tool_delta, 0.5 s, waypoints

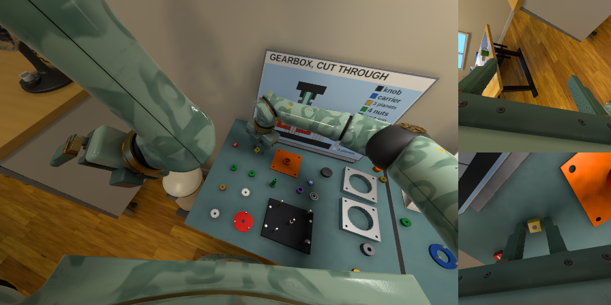R 113 526 376, -1 100 0, 65 1 -76, 31. L -232 265 145, -85 53 7, 53 83 18, 110. Base. Camera 1312, 0 83 56, 100 0 0

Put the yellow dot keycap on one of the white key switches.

R501499498500500500469 L500500500 B500500500
